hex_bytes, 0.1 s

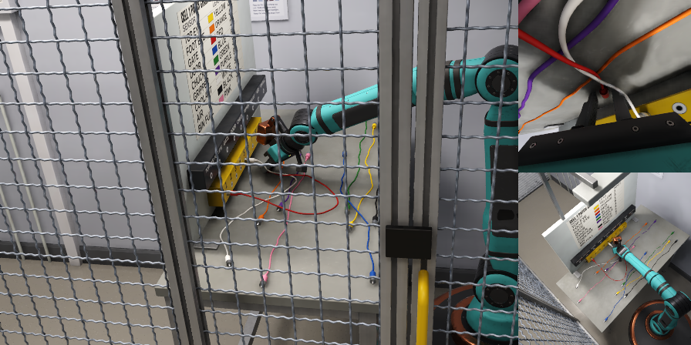R -55 882 1707, -54 74 40, -67 -8 -74, 27. Camera 901, -4 47 88, 100 9 0

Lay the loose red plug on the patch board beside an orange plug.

7FE7FC7FB800800800FFF
